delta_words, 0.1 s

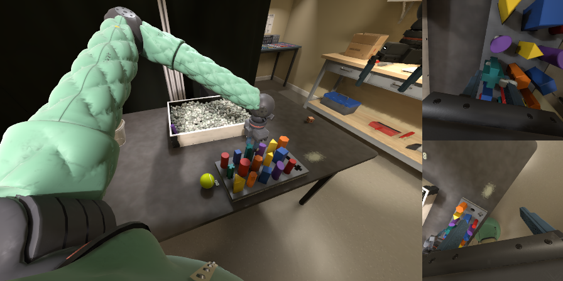R 592 195 495, 0 100 0, 91 0 -41, 110. L 187 469 470, 0 100 0, 34 0 -94, 44. Base. Head 24 42. Camera 594, 0 68 73, 100 1 0

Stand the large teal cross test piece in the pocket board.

R right 0 tipaway 0 L down 6 away 1 close 12 B500500500
